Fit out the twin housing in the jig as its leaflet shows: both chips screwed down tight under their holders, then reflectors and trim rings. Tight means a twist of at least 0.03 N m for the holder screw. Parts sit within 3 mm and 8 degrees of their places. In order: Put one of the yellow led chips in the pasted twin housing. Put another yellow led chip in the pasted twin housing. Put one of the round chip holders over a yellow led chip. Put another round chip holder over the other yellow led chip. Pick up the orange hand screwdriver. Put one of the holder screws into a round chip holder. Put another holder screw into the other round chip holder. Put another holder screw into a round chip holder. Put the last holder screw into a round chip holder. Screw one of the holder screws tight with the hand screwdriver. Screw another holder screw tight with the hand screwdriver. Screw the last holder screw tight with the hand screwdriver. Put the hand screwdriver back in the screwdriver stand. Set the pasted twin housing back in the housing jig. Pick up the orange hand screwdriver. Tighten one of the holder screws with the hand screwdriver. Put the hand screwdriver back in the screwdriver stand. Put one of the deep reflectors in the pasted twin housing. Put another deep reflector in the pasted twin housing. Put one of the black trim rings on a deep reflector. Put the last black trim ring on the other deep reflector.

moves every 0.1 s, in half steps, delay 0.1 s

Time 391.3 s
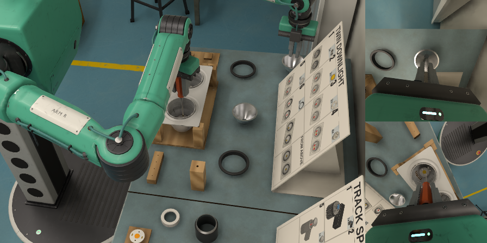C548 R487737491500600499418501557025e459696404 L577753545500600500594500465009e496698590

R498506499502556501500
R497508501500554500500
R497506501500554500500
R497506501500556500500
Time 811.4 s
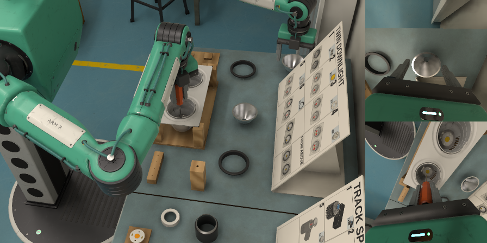C548 R486737484500600500589500545025e455701398 L578760545500600500594500465086e495703590

R496506500500560500500
R497506501500560500500
R501506498501560503500
R501506498501552503500
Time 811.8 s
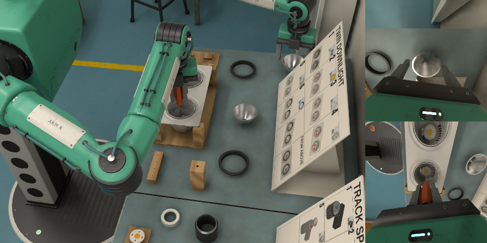C548 R486737484500600500600500503025e455702399 L577760545500600500594500465086e495703590

R498506499500536500500
R496506500499526497500
R497506501498522499500
R498508499500520500500
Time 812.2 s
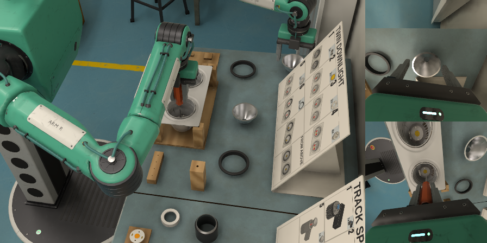C548 R486737484500600500597500478025e455703399 L578760545500600500594500465086e495703590

R497506501500520500500
R498506499500520500500
R496506499500520500500
R496506499500520500500
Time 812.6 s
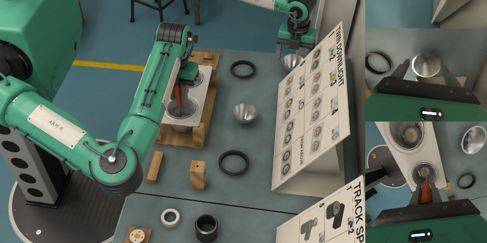C548 R486737484500600500593500464025e455703399 L578760545500600500594500465086e495703590

R496508499500520500500
R498506499499520502500
R498506499499520502500
R496506499500530500500
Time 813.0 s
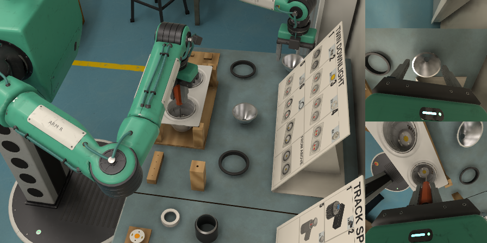C548 R486737484500600500587500451025e455703399 L578760545500600500594500465086e495703590

R496506499500544500500
R496506499500556500500
R498506499499560502500
R500508500499560502500
